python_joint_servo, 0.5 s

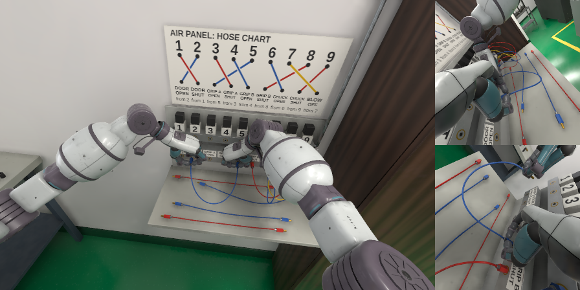R joints 88 13 -77 59 90 -61 -75, 867 94 107, 41 -4 -91, -27 95 -17, 0, tips 26 43 134, 29 71 137, 9 55 78. L joints 50 43 -25 104 69 -73 -31, 720 227 171, 22 -2 -98, -49 86 -13, 0, tips 25 -44 133, 27 -72 135, 8 -56 78. Torso joints 537. Base. Camera 276 -102 708, 70 35 -63, 48 -88 4
right.servo_j([1.535, 0.224, -1.339, 1.031, 1.568, -1.060, -1.318])
right.gripper.move(0.000)
right.move_thumb(0.026, 0.043, 0.134)
right.move_index(0.029, 0.071, 0.137)
right.move_middle(0.009, 0.055, 0.078)
left.servo_j([0.878, 0.747, -0.433, 1.814, 1.212, -1.268, -0.539])
left.gripper.move(0.000)
left.move_thumb(0.025, -0.044, 0.133)
left.move_index(0.027, -0.072, 0.135)
left.move_middle(0.008, -0.056, 0.078)
torso.move(0.537)
base.move(0.000, 0.000, 0.000)

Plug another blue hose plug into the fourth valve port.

right.servo_j([1.553, 0.198, -1.345, 0.978, 1.605, -1.171, -1.271])
right.gripper.move(0.006)
right.move_thumb(0.026, 0.039, 0.134)
right.move_index(0.029, 0.076, 0.136)
right.move_middle(0.009, 0.055, 0.081)
left.move_thumb(0.026, -0.048, 0.131)
left.move_index(0.028, -0.068, 0.133)
left.move_middle(0.008, -0.056, 0.079)
